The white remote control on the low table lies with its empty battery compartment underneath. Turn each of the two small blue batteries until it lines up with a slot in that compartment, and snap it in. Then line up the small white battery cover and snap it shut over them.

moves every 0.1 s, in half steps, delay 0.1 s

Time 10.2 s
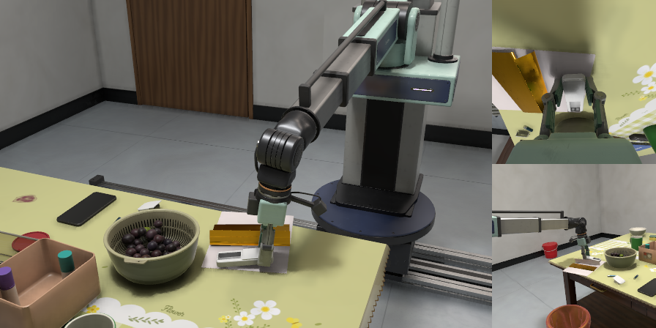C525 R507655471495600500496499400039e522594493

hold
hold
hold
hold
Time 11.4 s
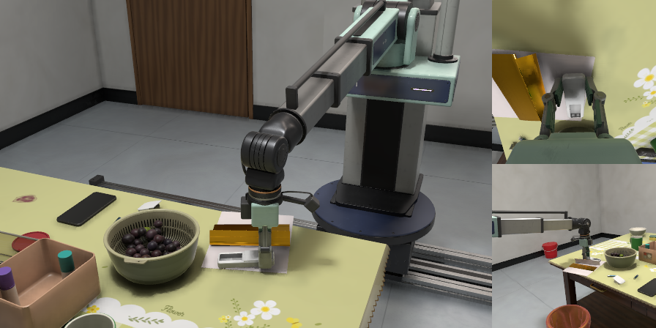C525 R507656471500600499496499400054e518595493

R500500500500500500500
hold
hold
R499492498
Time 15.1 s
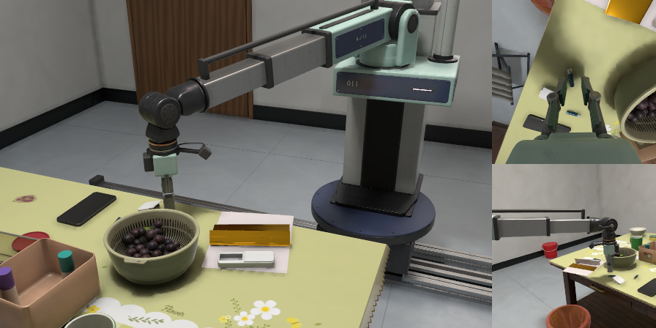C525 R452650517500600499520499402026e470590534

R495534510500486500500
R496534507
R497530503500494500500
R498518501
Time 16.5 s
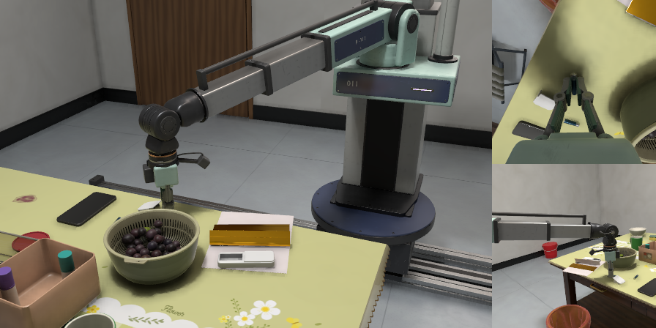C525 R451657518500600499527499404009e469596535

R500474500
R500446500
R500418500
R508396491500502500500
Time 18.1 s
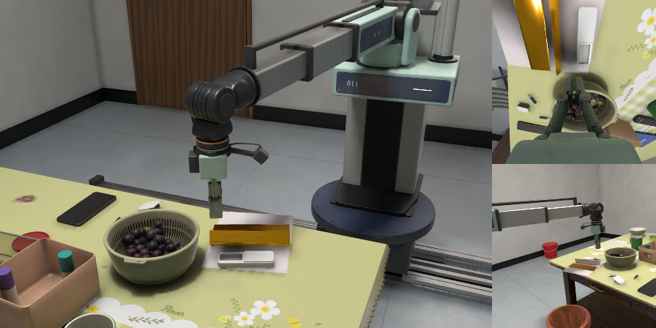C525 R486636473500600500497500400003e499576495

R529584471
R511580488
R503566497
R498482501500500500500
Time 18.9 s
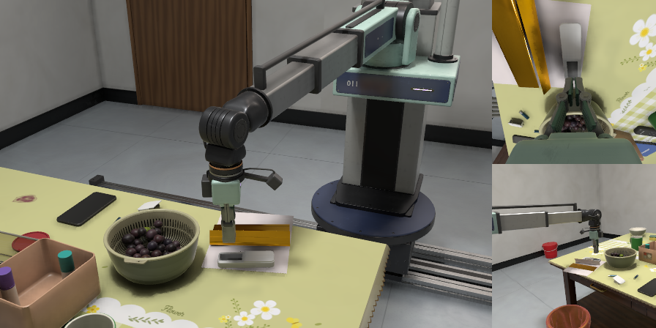C525 R489643471500600500496500400003e502584492

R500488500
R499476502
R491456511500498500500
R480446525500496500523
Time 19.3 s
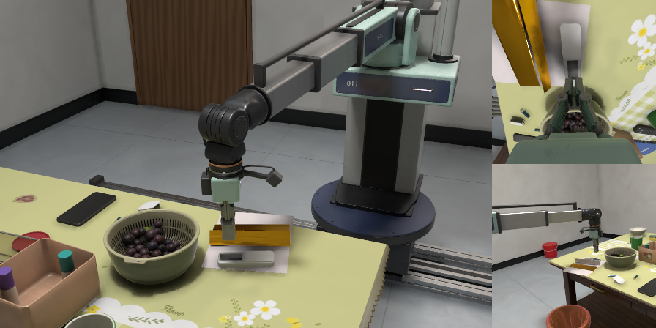C525 R488638472500600500497500400003e501581492

R457452552500490500500
R434464580500484500500
R417482601500480500500
R409492610500478500500
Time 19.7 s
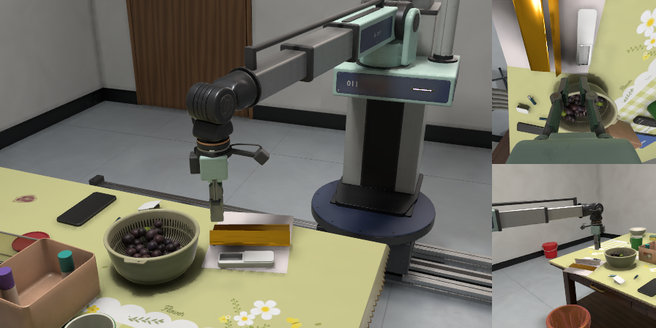C525 R479633482500600500504500400026e493575503

R406496615500478500500
R404498615500478500500
R404500615500478500500
R407504610500478500500
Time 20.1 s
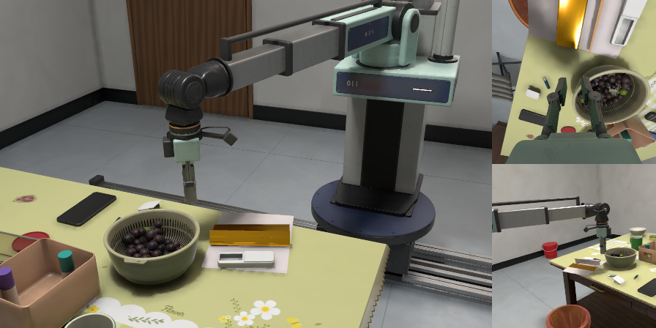C525 R462632504500600499518499402026e480574520

R416524597501480502500
R430546581501484502500
R453572553
R473584529502494499500
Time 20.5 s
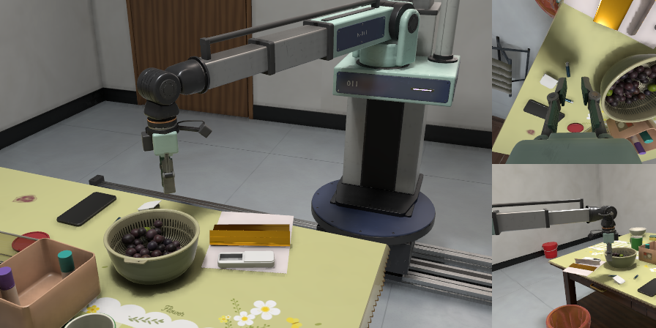C525 R451640517500600499527499404026e469580533

R488576510
R495558504
R499532502
hold
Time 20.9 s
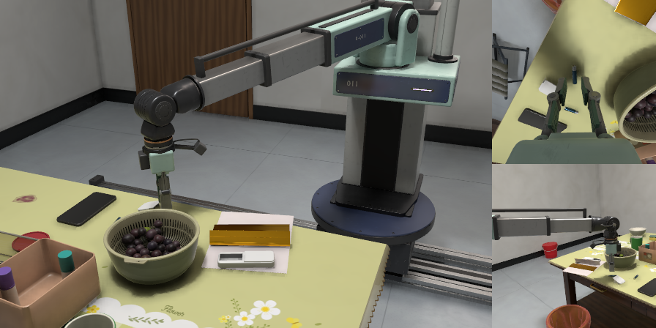C525 R450649517500600500528500404026e468589534

hold
hold
R499508498
R499518498
R499530496
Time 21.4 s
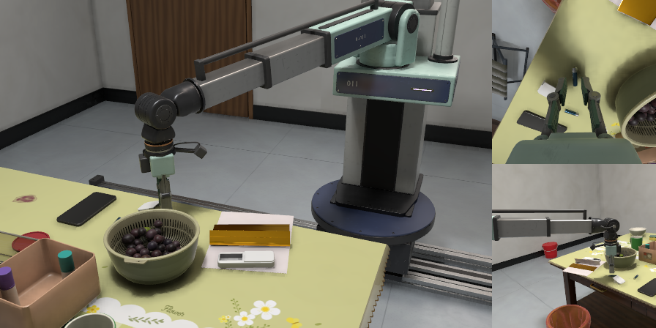C525 R450652517500600500528500404026e468591534

R501536498
R501534498
R500528500
R500516500
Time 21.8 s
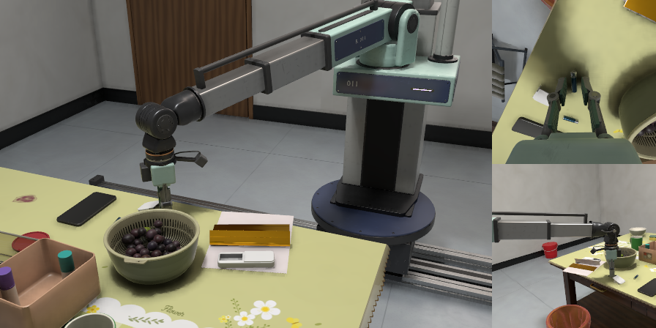C525 R450657517500600500528500404026e468596533

hold
R500502500
R500500500500500500480
hold
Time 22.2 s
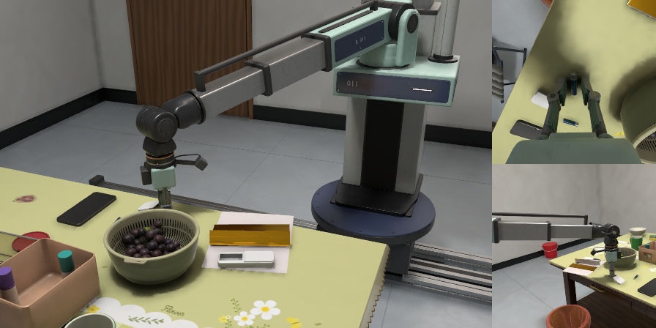C525 R450657517500600500528500404016e468596533

hold
hold
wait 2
R500488500
R501474502
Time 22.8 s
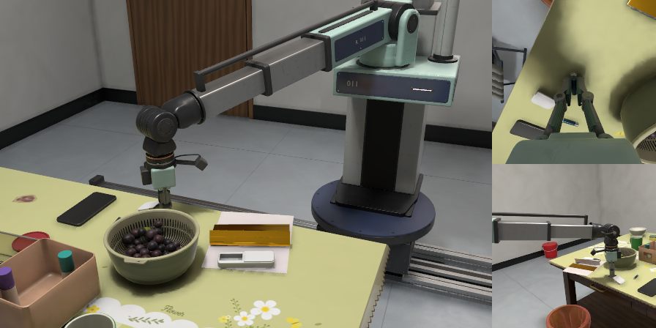C525 R450657517500600500528500404009e468596533

R501444502
R502418499
R507392490500502500500
R517384474500506500500
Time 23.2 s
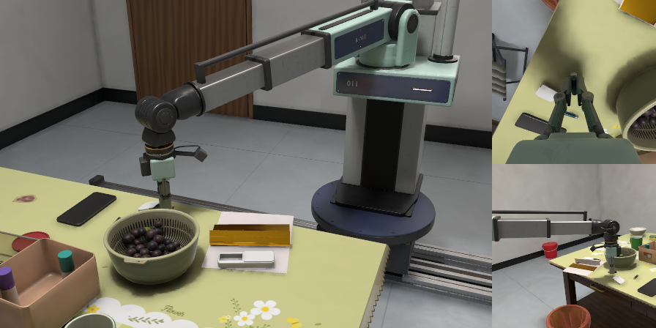C525 R450645517500600500527500404009e468586533

R541408447500510500500
R562442420500516500500
R581476399500520500500
R589494391500522500500
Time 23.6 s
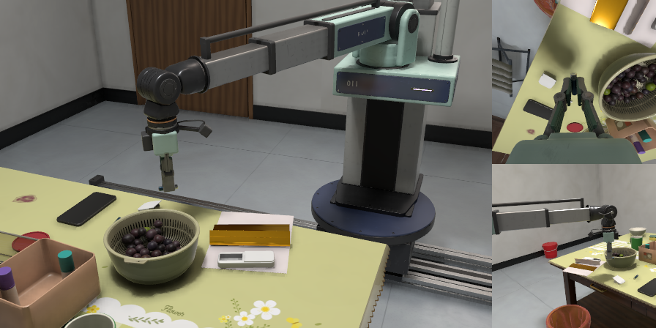C525 R458633506500600500520500402009e476575523

R595500389500522500500
R598502386500522500500
R599500388498522501500
R595504391498522501500
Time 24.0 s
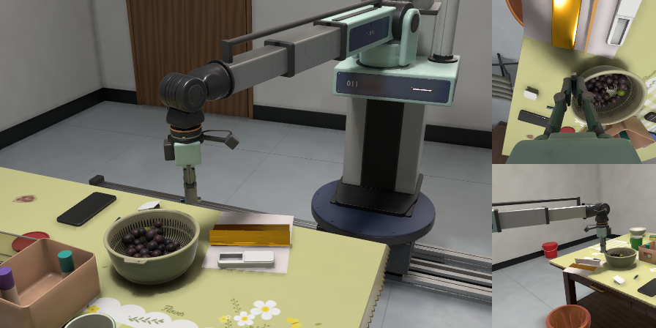C525 R474633487500600500507500400009e490575506

R588516402498520499500
R577536415499518498500
R554564441
R530582466500506500500
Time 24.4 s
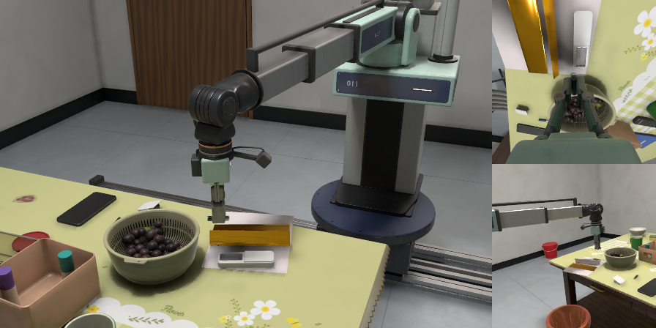C525 R488638472500600500496500400009e501579493

R511580488
R503568497
R502544499
R500530500
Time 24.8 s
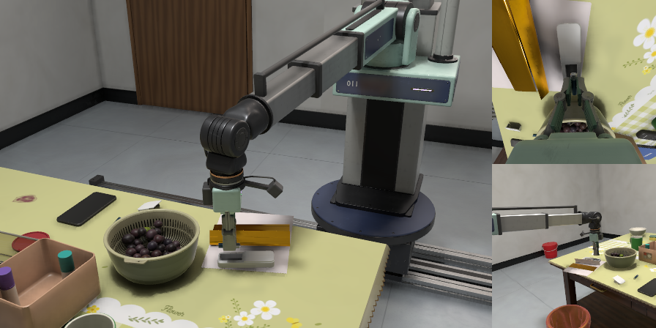C525 R489649470500600500496500400009e502590492

hold
hold
hold
hold
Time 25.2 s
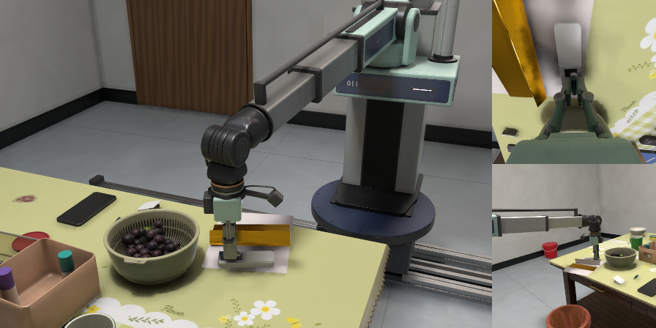C525 R489652470500600500496500400009e502591492

R500504500
R502508499500502500500
R502512499
R502510499
R502508499
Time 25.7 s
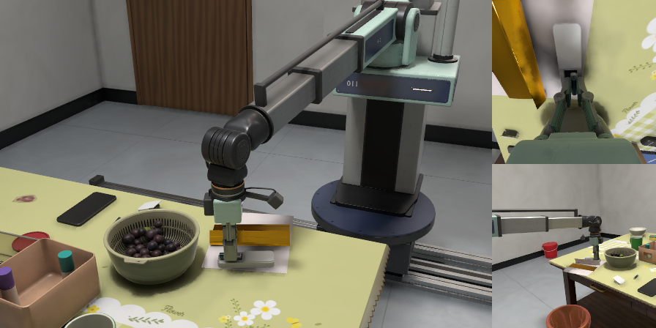C525 R489653470500600500495500400009e502593492

hold
hold
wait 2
R500500500500500500515
R500500500500500500506
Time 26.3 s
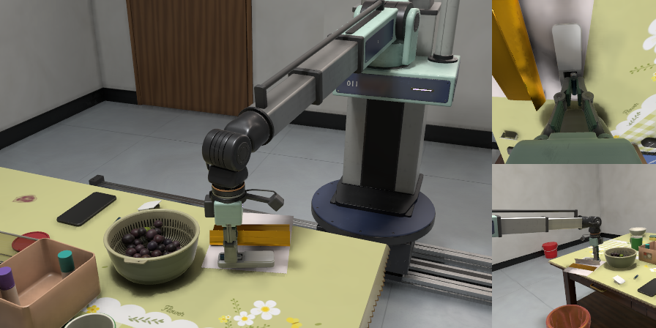C525 R489654470500600500495500400009e502593491

hold
hold
R500496500
R500490500
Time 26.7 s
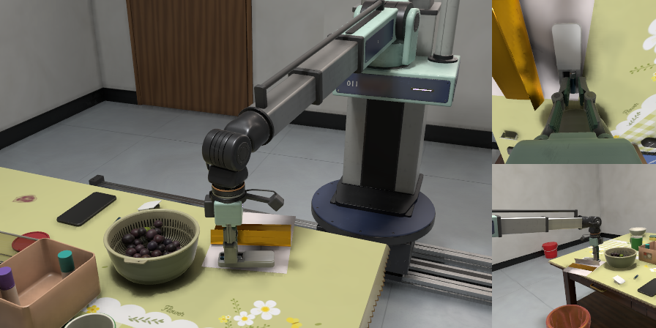C525 R489654470500600500495500400015e502593491

R501488502
R499490502
R499494502
R499496502
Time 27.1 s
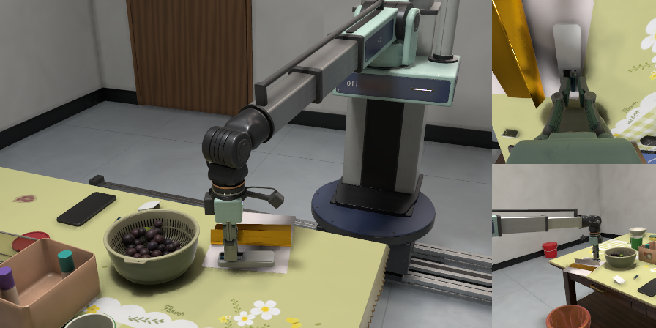C525 R489652470500600500495500400015e502592492

R501498502500500500485
hold
R500500500
hold
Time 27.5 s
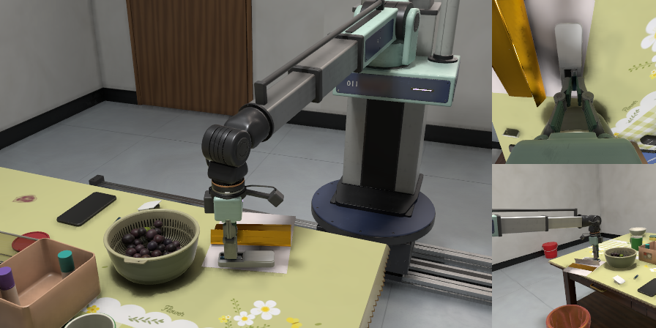C525 R489652471500600500495500400000e502591492

hold
R500506500
R500512500
R500514500
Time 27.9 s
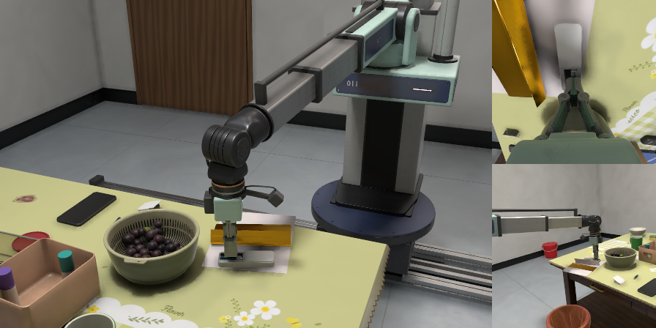C525 R489653471500600500495500400000e502592492

R500514500
R500510500
R500510500
hold
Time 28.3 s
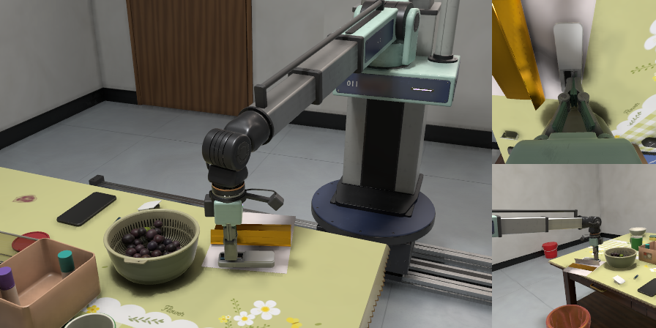C525 R489654471500600500495500400000e502593492

hold
hold
R500492500
R498476501
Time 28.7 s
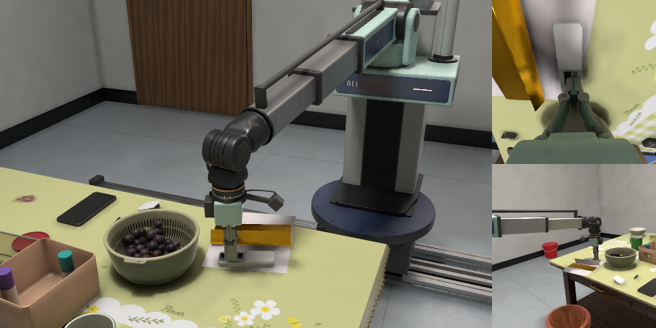C525 R489654471500600500495500400000e502594492

R498444501
R495414504500498500500
R477396515500488500500
R454398528500474500526
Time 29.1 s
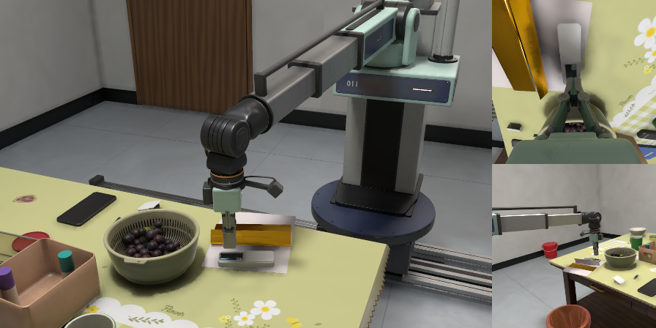C525 R487640472500600500498500400000e502583493

R420426546500456500500
R394460560500440500500
R381488570500428500500
R377498573500424500500
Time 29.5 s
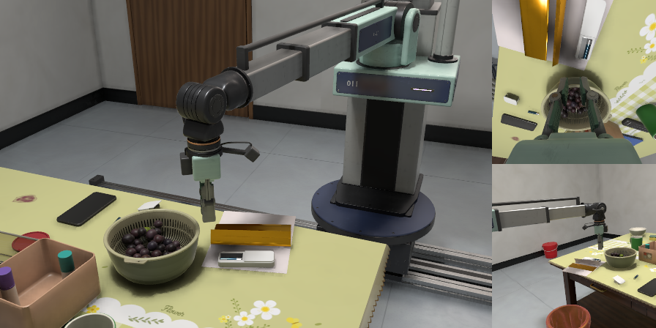C525 R473633480500600499526500404026e488575501

R374500574500422500500
R370500575500422500500
R367498578500422500500
R365498581500422500500
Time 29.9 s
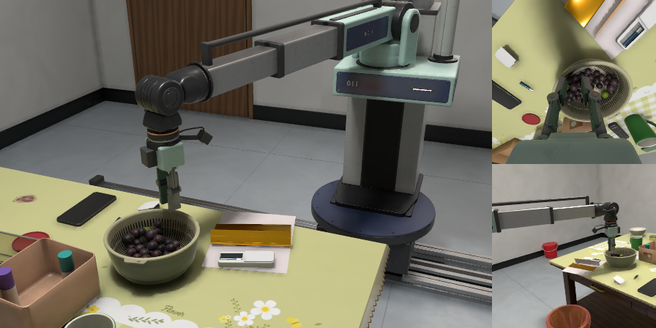C525 R452633493501600499566499425026e468575511

R367498580501424502500
R370504577501424502500
R383522569501432502500
R403542559500442500500
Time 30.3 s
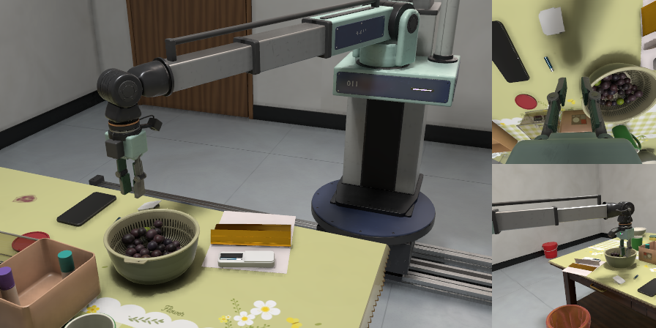C525 R430633507501600499591499459026e449575522

R434568540500462500500
R466584520500478500500
R487578506
R496560501
